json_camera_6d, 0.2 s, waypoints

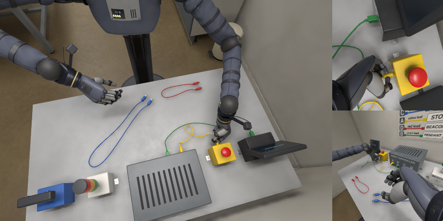R -200 -89 673, 53 -11 84, 61 74 -29, 26, tips 15 26 124, 21 67 125, 4 68 125, -12 68 122, -28 70 109. L 232 156 796, -49 81 32, -67 -11 -73, 1, tips 17 -35 106, 18 -57 108, 7 -45 63, -10 -42 56, -22 -41 51. Base. Camera 826, 2 -38 -92
{"right": {"position": [-0.200, -0.089, 0.673], "rotation": [0.588, -0.667, -0.457, 0.610, 0.737, -0.291], "gripper": 0.026, "thumb": [0.015, 0.026, 0.124], "index": [0.021, 0.067, 0.125], "middle": [0.004, 0.068, 0.125], "ring": [-0.012, 0.068, 0.122], "little": [-0.028, 0.070, 0.109]}, "left": {"position": [0.232, 0.156, 0.796], "rotation": [0.560, 0.571, -0.600, -0.670, -0.113, -0.734], "gripper": 0.001, "thumb": [0.017, -0.035, 0.106], "index": [0.018, -0.057, 0.108], "middle": [0.007, -0.045, 0.063], "ring": [-0.010, -0.042, 0.056], "little": [-0.022, -0.041, 0.051]}, "base": [0.000, 0.000, 0.000]}

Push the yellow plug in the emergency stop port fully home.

{"right": {"position": [-0.200, -0.087, 0.673], "rotation": [0.590, -0.662, -0.462, 0.605, 0.741, -0.291], "gripper": 0.026, "thumb": [0.015, 0.025, 0.124], "index": [0.021, 0.067, 0.126], "middle": [0.004, 0.068, 0.125], "ring": [-0.012, 0.068, 0.122], "little": [-0.028, 0.069, 0.109]}, "left": {"position": [0.231, 0.165, 0.790], "rotation": [0.557, 0.565, -0.609, -0.671, -0.125, -0.730], "gripper": 0.000, "thumb": [0.020, -0.052, 0.096], "index": [0.022, -0.041, 0.098], "middle": [0.007, -0.045, 0.063], "ring": [-0.010, -0.042, 0.056], "little": [-0.021, -0.041, 0.051]}, "base": [0.000, 0.000, -0.001]}
